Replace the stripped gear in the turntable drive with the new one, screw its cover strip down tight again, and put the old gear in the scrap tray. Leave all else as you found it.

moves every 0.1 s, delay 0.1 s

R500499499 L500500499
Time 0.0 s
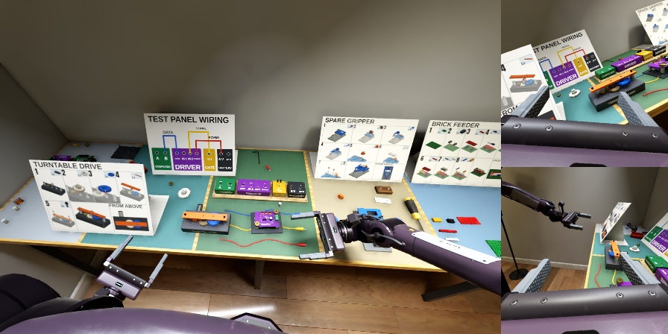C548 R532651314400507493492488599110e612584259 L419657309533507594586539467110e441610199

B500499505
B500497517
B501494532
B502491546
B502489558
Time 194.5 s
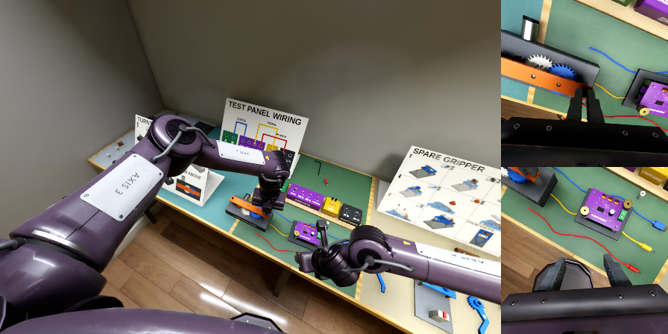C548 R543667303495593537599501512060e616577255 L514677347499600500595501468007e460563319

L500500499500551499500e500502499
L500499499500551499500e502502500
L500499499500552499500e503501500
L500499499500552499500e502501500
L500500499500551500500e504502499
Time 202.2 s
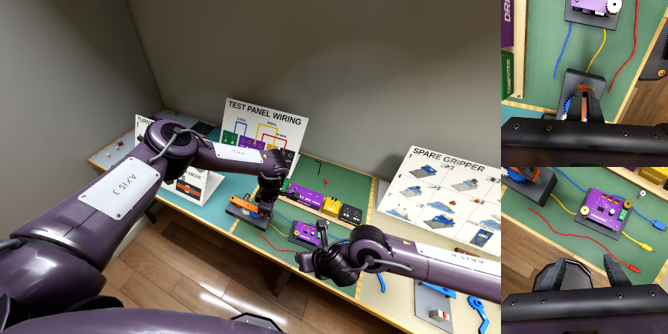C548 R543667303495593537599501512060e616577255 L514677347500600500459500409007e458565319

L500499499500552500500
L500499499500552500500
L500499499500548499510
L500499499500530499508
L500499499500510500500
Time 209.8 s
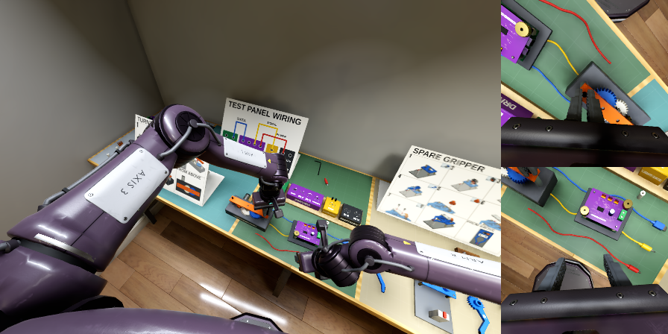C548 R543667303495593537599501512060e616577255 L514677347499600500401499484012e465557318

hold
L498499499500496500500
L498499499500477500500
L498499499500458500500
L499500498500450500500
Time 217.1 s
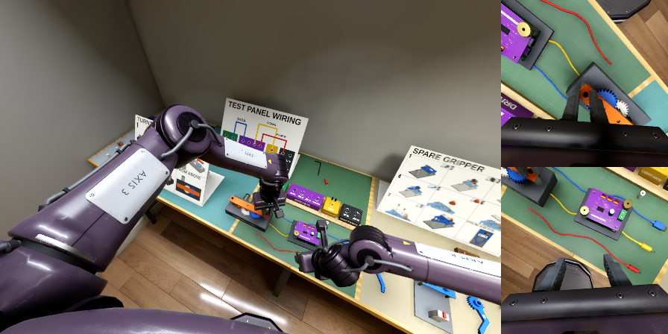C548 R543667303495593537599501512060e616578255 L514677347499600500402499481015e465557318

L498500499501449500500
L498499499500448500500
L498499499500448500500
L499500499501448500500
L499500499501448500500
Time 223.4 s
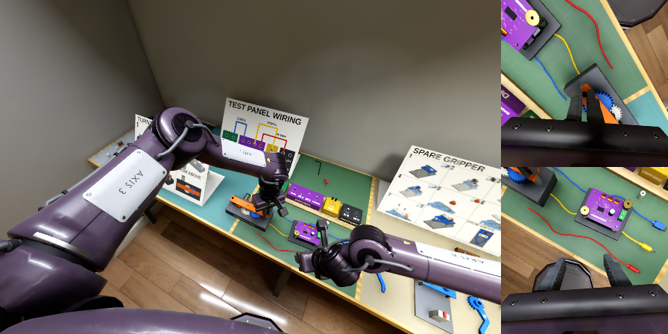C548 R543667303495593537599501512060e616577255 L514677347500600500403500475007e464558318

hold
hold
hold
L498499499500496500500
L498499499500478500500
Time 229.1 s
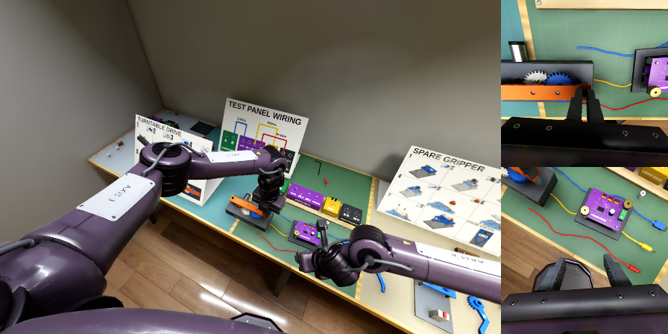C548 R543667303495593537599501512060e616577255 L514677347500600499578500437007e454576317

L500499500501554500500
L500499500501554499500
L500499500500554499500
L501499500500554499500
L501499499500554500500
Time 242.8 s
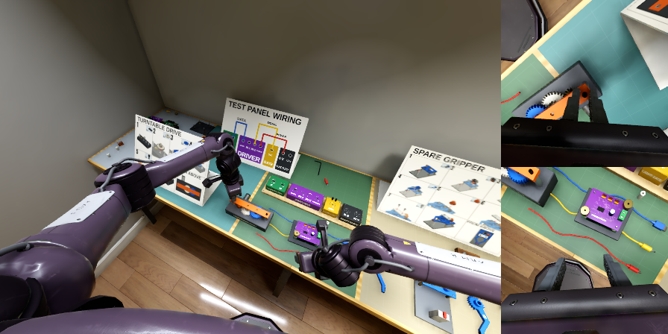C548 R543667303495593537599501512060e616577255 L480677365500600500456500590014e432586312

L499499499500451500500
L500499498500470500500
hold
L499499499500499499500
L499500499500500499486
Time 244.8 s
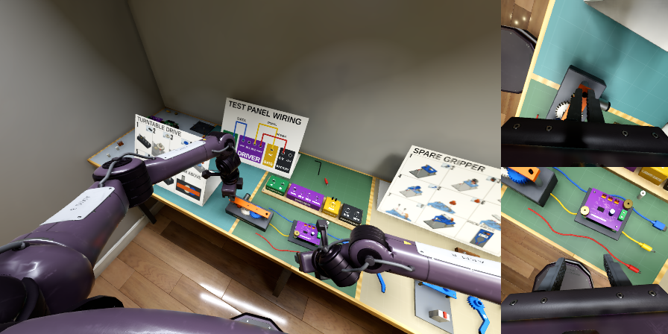C548 R543667303495593537599501512060e616577255 L480677365501600500521500598007e431584314

L500498499501552500500e504487506
L500498499501552500500
L500498499501552500500
L500498499501552500500
L500498499501552500500
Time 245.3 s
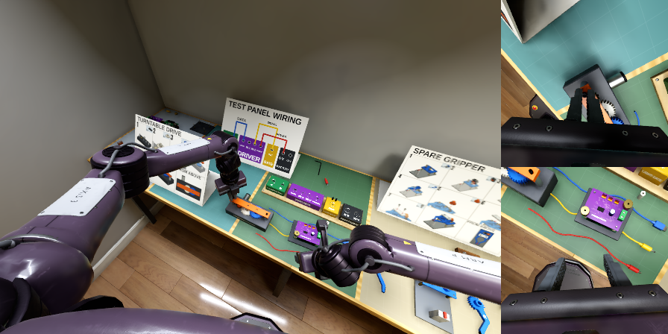C548 R543667303495593537599501512060e616577255 L480677365500600500594500534007e432578316

L500498500500552500500
L500498500500552500500
L500498500501552500500
L500498500501552500500
L500498499501552500500
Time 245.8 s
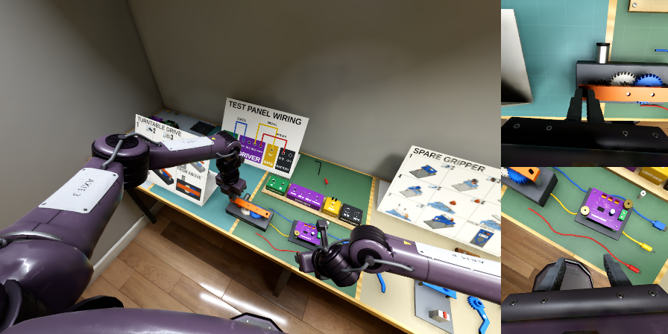C548 R543667303495593537599501512060e616577255 L480677365500600500579500439007e433572318

L500498499501552500500
L501498499500552500500
L501498499500552500500
L501498499500553500500e512485503
L501498499500552500500
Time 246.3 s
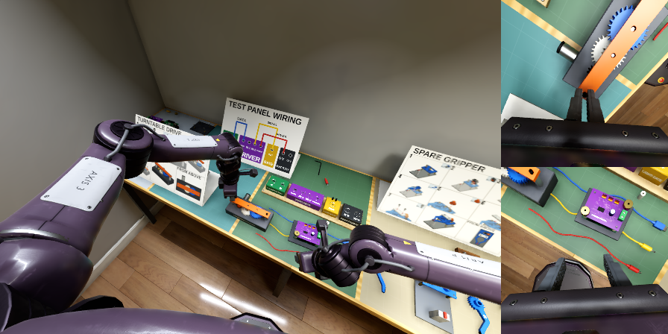C548 R543667303495593537599501512060e616577255 L480677365500600500491500400007e436566320

L501498499500552500500
L501498499500552500500
L501498499500548500510
L500498499500530499508
hold
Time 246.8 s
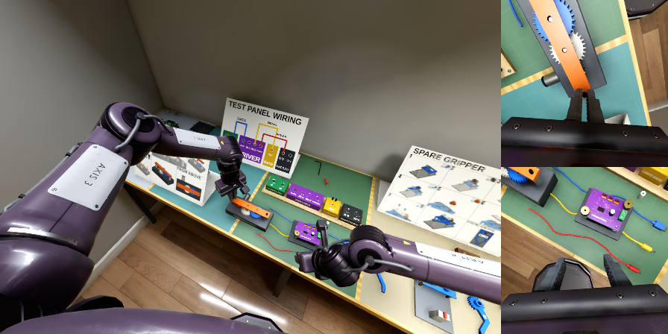C548 R543667303495593537599501512060e616577255 L480677365500600500414500448007e441558321

L499499498500501500500
L499500498500496500500
L499500498500477500500
L499500499500457500500
L499500499500449500500
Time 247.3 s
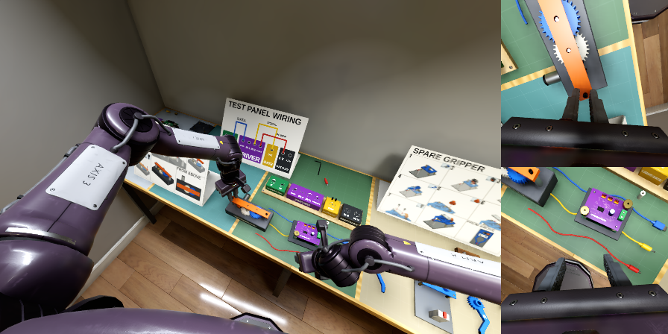C548 R543667303495593537599501512060e616577255 L480677365501600500427501432015e440558321

L498499499500448500500
L499499499500448500500
L499499499500448500500
L499499498500448500500
L499499499500448500500
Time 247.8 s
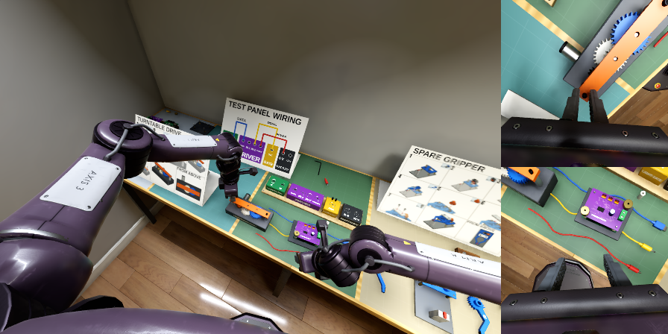C548 R543667303495593537599501512060e616577255 L480677365500600501518500402015e436565320

L499500499500448500500
L499500498500448500500
L499499498500448500500
L500499499500448500500
L500499499500448500500
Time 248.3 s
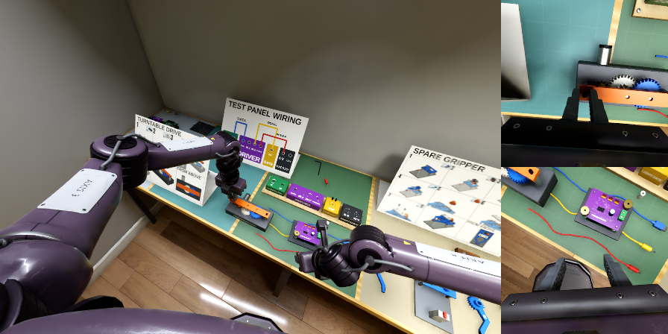C548 R543667303495593537599501512060e616577255 L480677365500600501593500463015e433572318

L500500498500448500500
L499500499500448500500
L500499499500448500500
L500499498500448500500
L500499498500448500500
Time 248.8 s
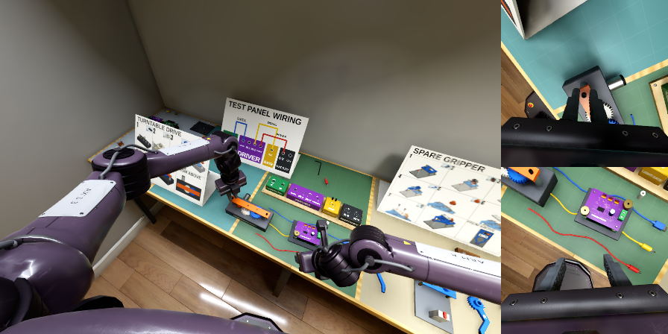C548 R543667303495593537599501512060e616577255 L480677365500600500581500558015e432579316

L499499499500448500500
L500499499500448499500e503506498
L499500498500448500500
L499499499500448500500
L500499498500448500500
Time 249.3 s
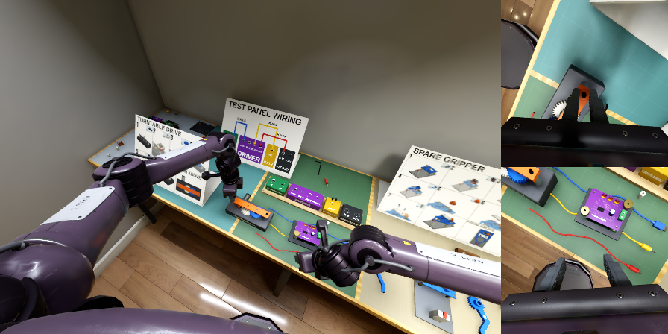C548 R543667303495593537599501512060e616577255 L480677365500600500494500600015e431584314

L500499499500448500500
L500499498500448500500
L499499498500452500500
L499499499500470500500
hold
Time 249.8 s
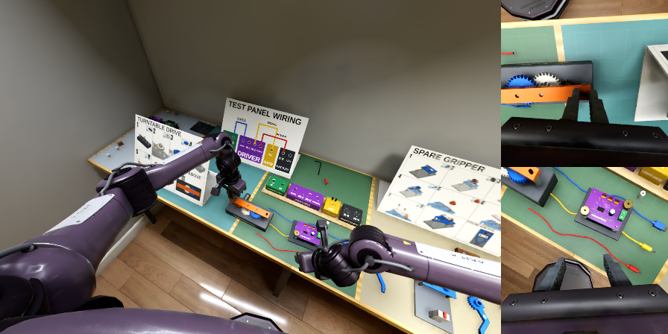C548 R543667303495593537599501512060e616578255 L480677365500600500416500555015e432589311

hold
L500499499500500500485
hold
hold
hold
hold
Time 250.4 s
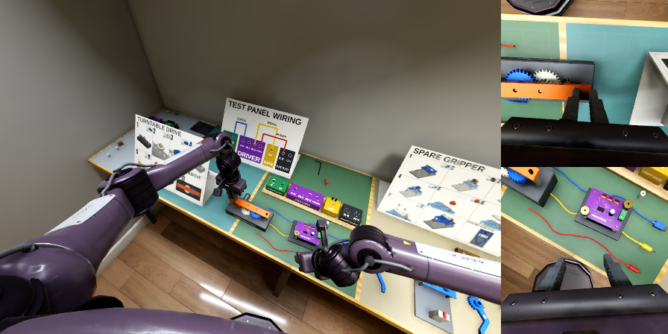C548 R543667303495593537599501512060e616578255 L480677365500600500414500551009e432589311

hold
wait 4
L500499498
hold
hold
L500499498500523499500
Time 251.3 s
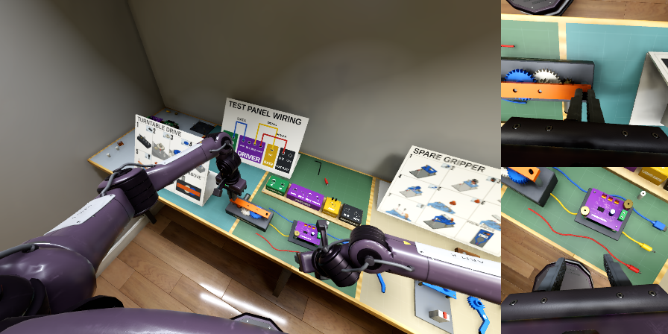C548 R543667303495593537599501512060e616578255 L480677365500600500414500551007e432589311

L500499498500545500500
L500499498500552500500
L500499498500552500500
L500499498500552500500
L500499498500552500500
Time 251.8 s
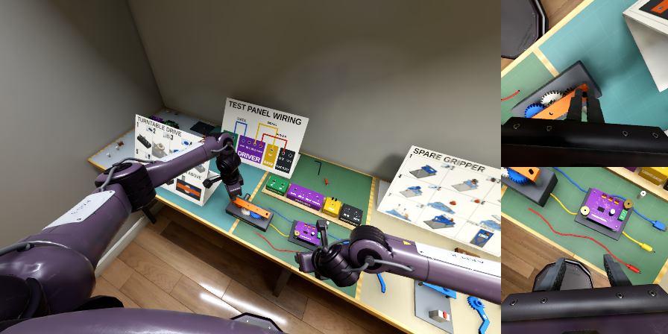C548 R543667303495593537599501512060e616577255 L480677365500600500472500596007e432586313

L500499498500552500500e503488506
L500499499500552500500
L500499499500552500500
L500499499501552500500
L500499499501552500500
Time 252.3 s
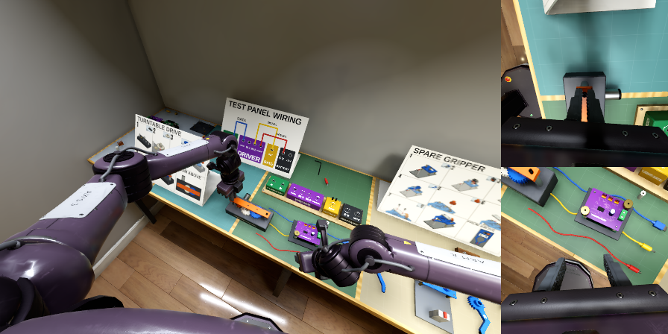C548 R543667303495593537599501512060e616577255 L480677365500600500566500575007e432580315

L500499499500552500500
L500499499500552500500
L501499499500552499500
L501499499500552499500
L501499499501552500500
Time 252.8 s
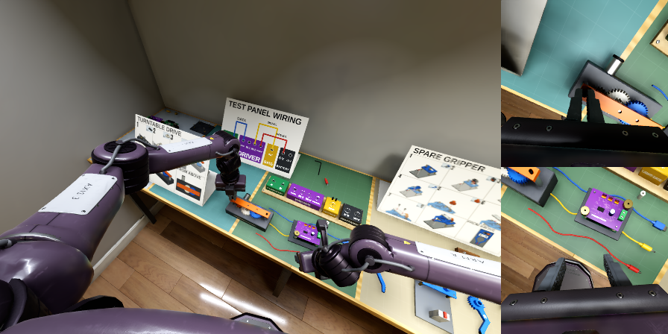C548 R543667303495593537599501512060e616577255 L480677365500600500599500485007e433575317

L501499499501552500500
L501499499500552500500e509486504
L501499499500552500500
L501499499500552500500
L501499499500552500500
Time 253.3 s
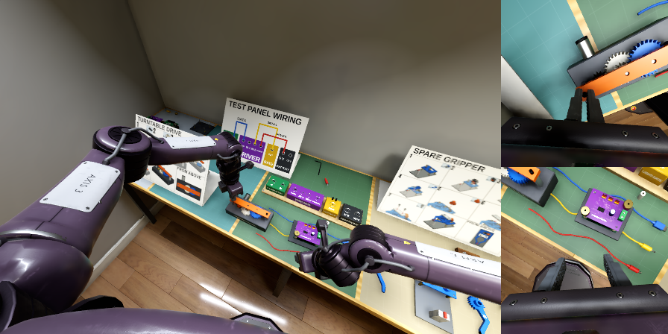C548 R543667303495593537599501512060e616577255 L480677365500600500540500408007e435568320

L501499499500552499500
L501499498500552499500
L501498498500553500500
L501499498500553500500
L501499498500548500510
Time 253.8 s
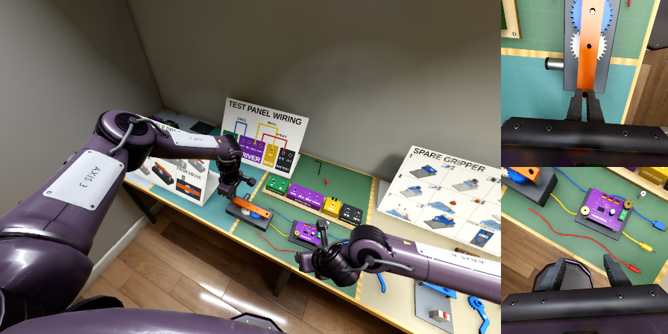C548 R543667303495593537599501512060e616577255 L480677365500600500444500417007e439561321

L501498498500529500508
L501498498500510500500
hold
L499499499500496500500
L499500499500477500500
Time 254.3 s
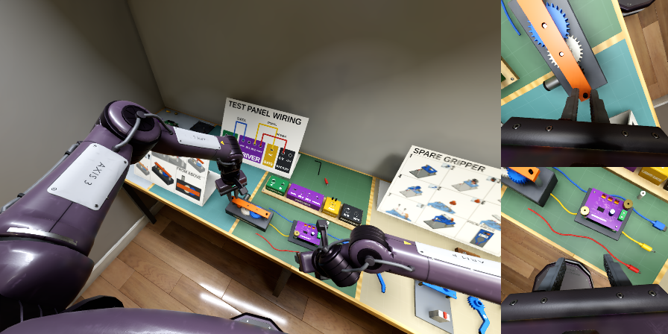C548 R543667303495593537599501512060e616577255 L480677365500600500412500452015e441557321

L499500499500457500500
L499500499500449500500
L498499499500448500500
L499499499500448500500
L499499499500447500500
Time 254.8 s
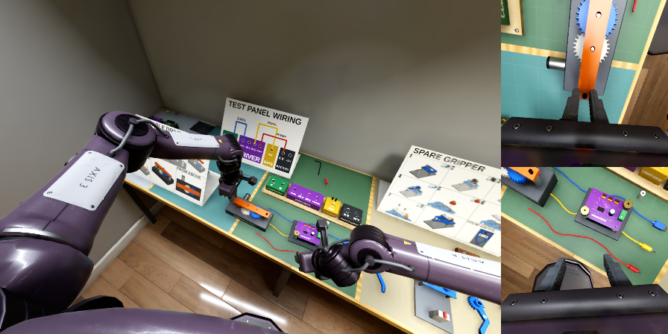C548 R543667303495593537599501512060e616577255 L480677365500600500468500405015e438563320

L499499498500448500500
L499499499500448500500
L499500499500448500500
L500500499500448500500
L499499499500448500500
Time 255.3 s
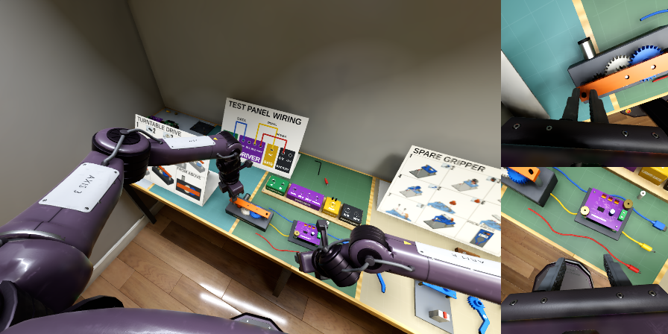C548 R543667303495593537599501512060e616577255 L480677365500600500563500422015e434570319

L499499498500448500500
L500499498500448500500
L500499499500448500500
L499500499500448501500
L500500499500448500500
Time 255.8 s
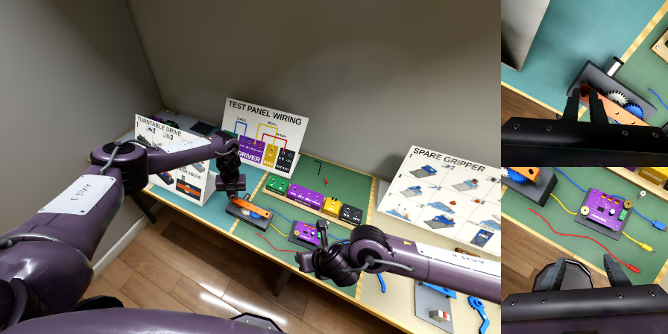C548 R543667303495593537599501512060e616577255 L480677365501600500599499512015e432576317

L500499498500448500500
L499499498500448500500e503507498
L500499498500448500500
L500499499500448500500
L499499499500448500500
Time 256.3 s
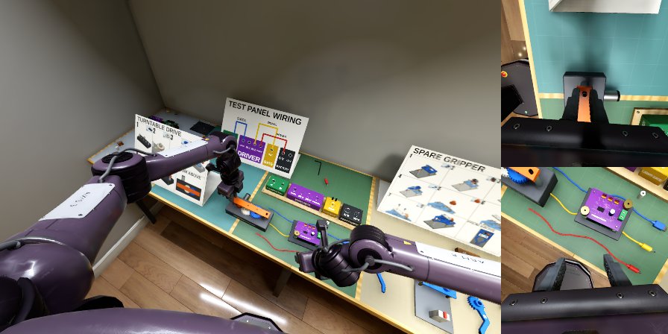C548 R543667303495593537599501512060e616577255 L480677365500600500543499590015e431581315

L499499499500448500500
L500499498500448500500
L500499498500448500500
L499500499500448500500
L499500499500451500500
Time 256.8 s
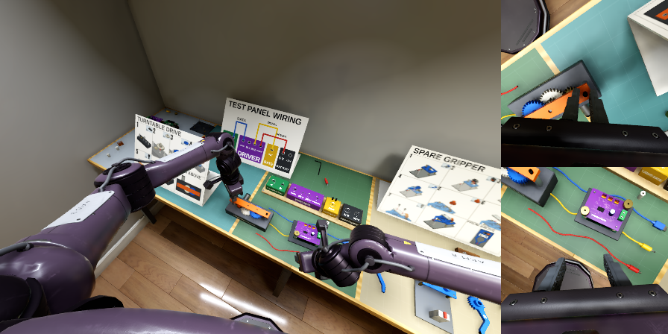C548 R543667303495593537599501512060e616577255 L480676365500600501447500585015e432587312

L500499499500470500500
L500499498500490500500
hold
L499499499500500500485
hold
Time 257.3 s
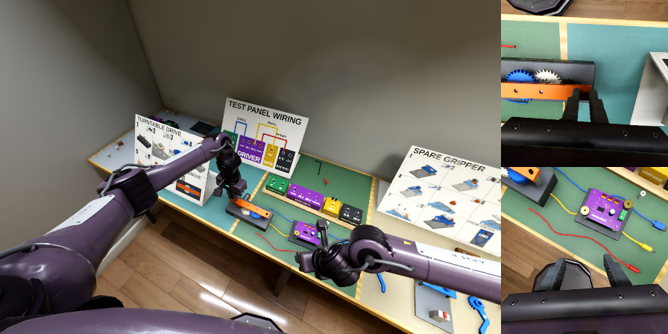C548 R543667303495593537599501512060e616577255 L480677365500600500414500551015e432589311

hold
hold
hold
hold
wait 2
L500499498500523499500
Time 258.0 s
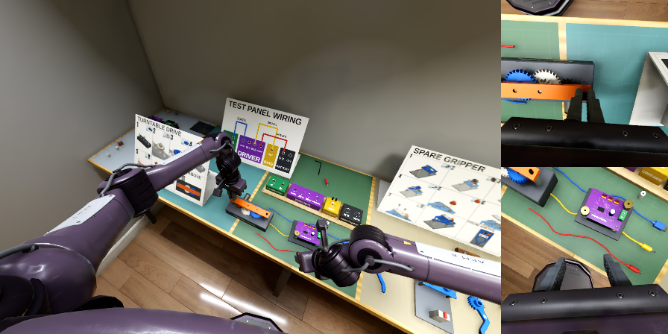C548 R543667303495593537599501512060e616577255 L480677365500600500414500551007e432589311

L500499498500545499500
L500499498500552500500
L500499498500552500500e504488507
L500499498500552500500
L500499498501552500500
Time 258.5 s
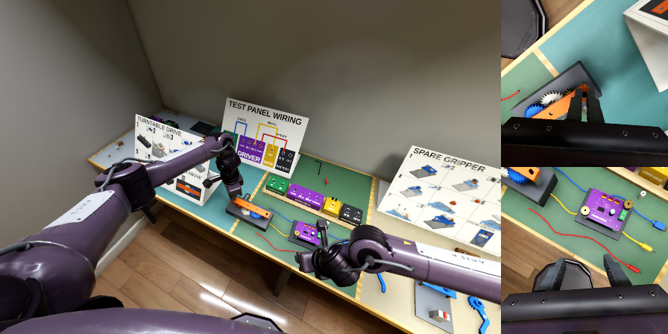C548 R543667303495593537599501512060e616577255 L480677365500600500471500596007e432585313

L500499498501552500500
L500499498500552500500
L501499498500552500500
L501499499500552500500
L501499499500552500500
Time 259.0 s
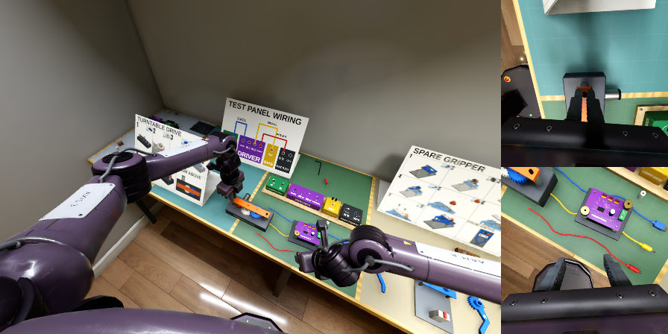C548 R543667303495593537599501512060e616577255 L480677365500600500566500575007e432580315

L501499499500552500500
L501499499501552500500
L501499499501553500500
L501499499500552499500e506487505
L501499499500552499500
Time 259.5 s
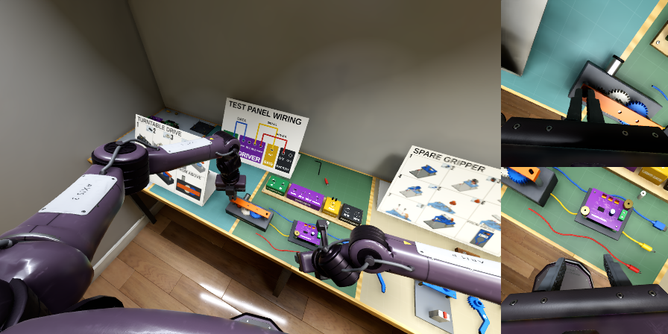C548 R543667303495593537599501512060e616577255 L480677365500600501599500485007e433575317

L501499499500552500500
L501499499500552500500
L501499499500552500500
L501499499501552499500
L501499499501552499500
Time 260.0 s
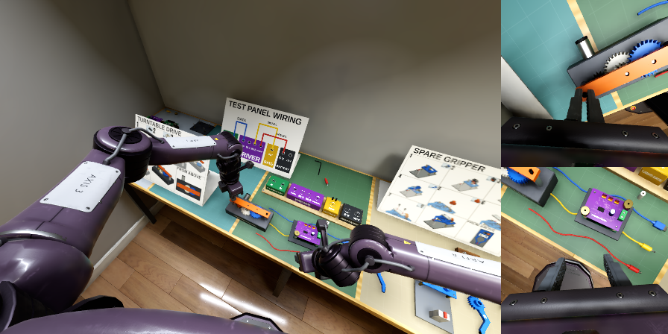C548 R543667303495593537599501512060e616577255 L480677365500600500540500408007e435568320

L501499498500553500500
L501499498500552500500
L501499498500552500500
L501499498500552500500
L501499498500549500510
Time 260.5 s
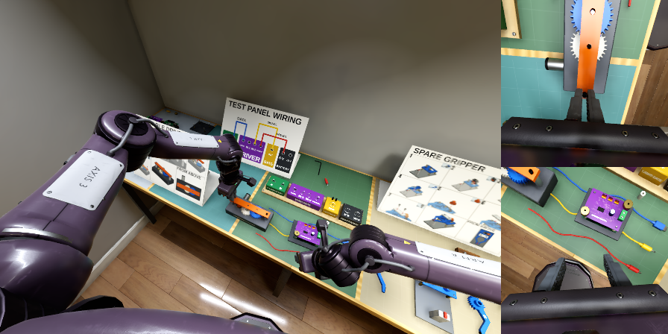C548 R543667303495593537599501512060e616577255 L480677365500600500444500417007e439561321

L501499498500530500508
L501499498500510500500
hold
hold
hold
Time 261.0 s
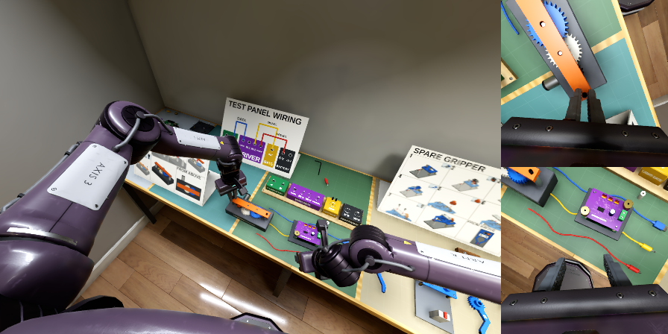C548 R543667303495593537599501512060e616577255 L480677365500600500412500452016e441557321

L499499500500495500500
L499499500500477500500
L499499499500458500500
L499499498500449500500
L498499499500448500500
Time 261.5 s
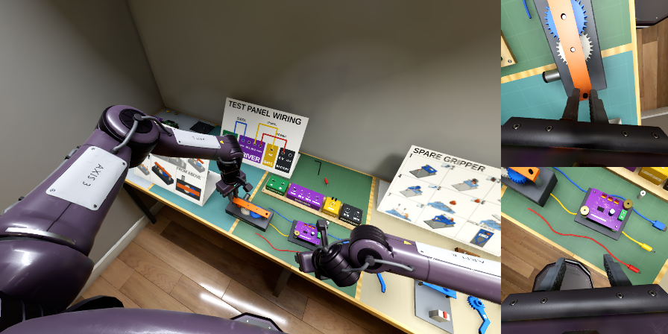C548 R543667303495593537599501512060e616577255 L480677365500600500433500426015e439560321

L499499499500448500500
L499500499500448500500
L500500499501448500500
L499499499501448500500
L499499499500448500500
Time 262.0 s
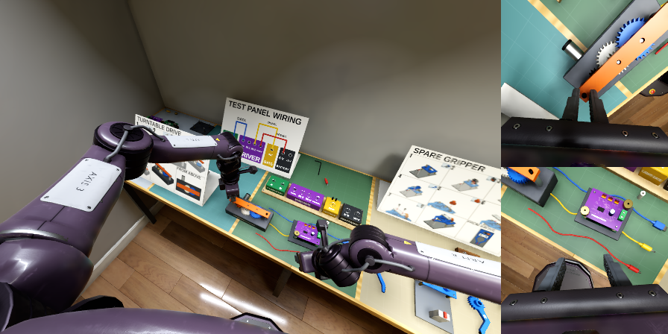C548 R543667303495593537599501512060e616577255 L480677365500600500528500404015e435567320

L500499498500448500500
L500499498500448500500
L499499499500448500500
L499499499500448500500
L499500499500448500500
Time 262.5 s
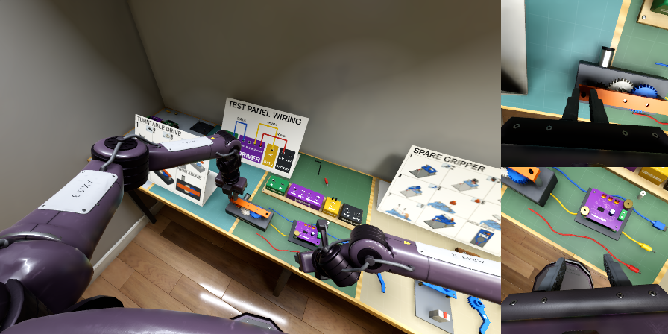C548 R543667303495593537599501512060e616577255 L480676365500600500596500472015e433574318

L499500498500448500500
L500499498500448500500e502507497
L500499499500448500500
L500499499500448500500
L500499498500448500500
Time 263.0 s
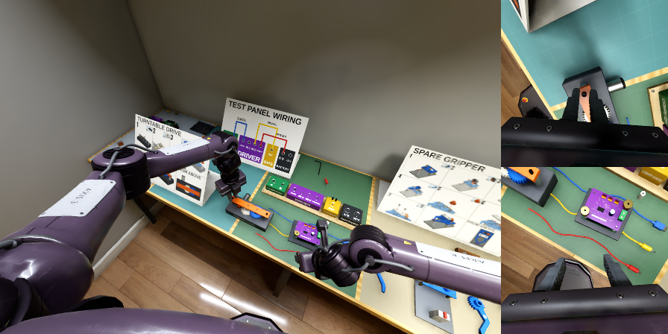C548 R543667303495593537599501512060e616577255 L480677365500600500575500566015e432579316

L499499498500448500500
L499499499500448500500
L500499499500448500500
L500500498500448500500
L499500498500448500500
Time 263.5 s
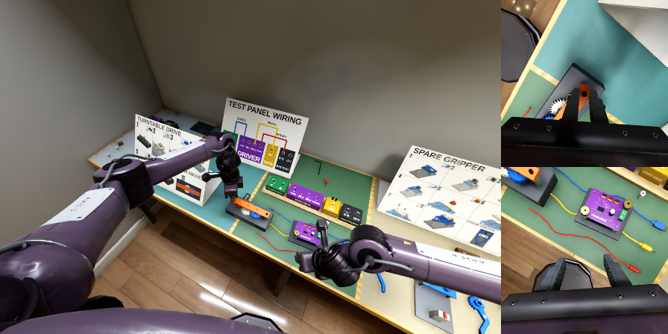C548 R543667303495593537599501512060e616577255 L480677365500600500484500599015e432585313

L500499499500448500500
L500499499500452500500
L499499499500470500500
hold
hold
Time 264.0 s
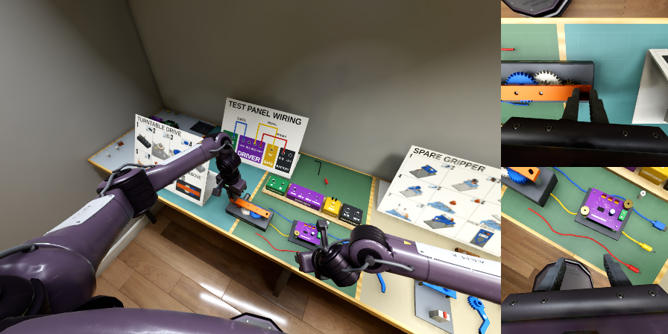C548 R543667303495593537599501512060e616577255 L480677365500600500415500553015e432589311

L500499499500500500485
hold
hold
hold
hold
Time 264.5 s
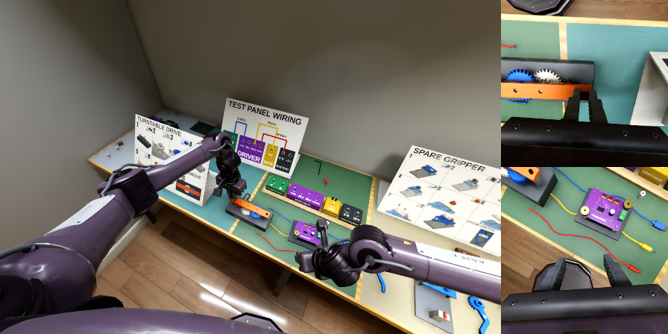C548 R543667303495593537599501512060e616577255 L480677365500600500414500551008e432589311

hold
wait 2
L500499498500523500500
L500499498500545500500
L500499498500551500500e502488506
L500499498500552500500
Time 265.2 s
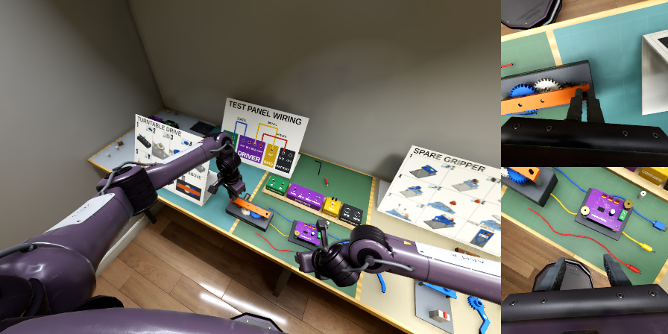C548 R543667303495593537599501512060e616577255 L480677365500600500436500577007e432588312

L500499498500552500500
L500499498500552500500
L500499498500552500500
L500499499500552500500
L500499499500552500500
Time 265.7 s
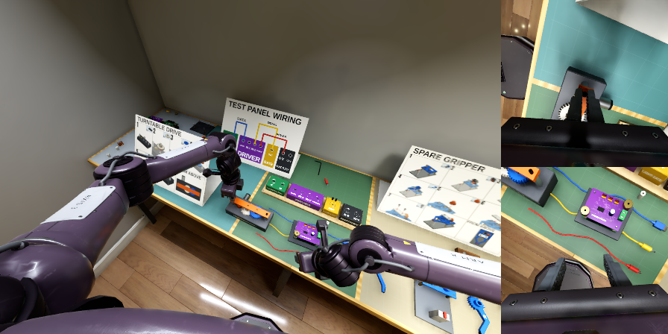C548 R543667303495593537599501512060e616577255 L480677365500600500531500595007e432582314

L500499499501552500500
L500499499501553500500
L500499499500552500500
L500499499500552500500
L501499499500552500500
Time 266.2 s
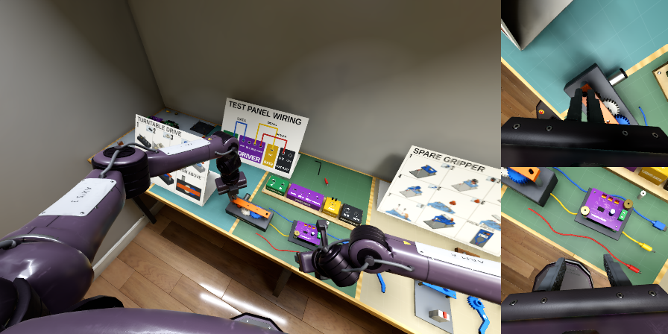C548 R543667303495593537599501512060e616578255 L480677365500600500597500525007e432577316

L501499499500552500500e508488505
L501499499500552499500
L501499499500552499500
L501499499500552500500
L501499499501553500500
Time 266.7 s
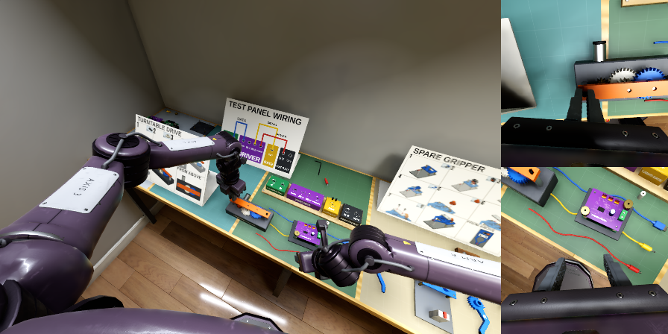C548 R543667303495593537599501512060e616578255 L480677365500600500573500432007e434571319

L501499499500553499500
L501499499500552499500
L501499499500552500500
L502499498500552500500
L502499498500552500500
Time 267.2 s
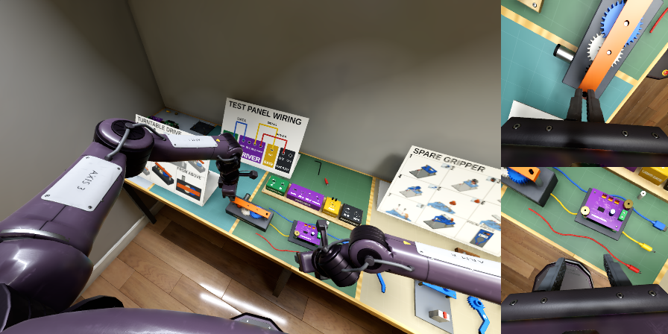C548 R543667303495593537599501512060e617578255 L480677365500600500481500402007e437564320

L502499498500552499500
L501499498500549499510e513486502
L501498498500530500508
L501498498500510500500
hold
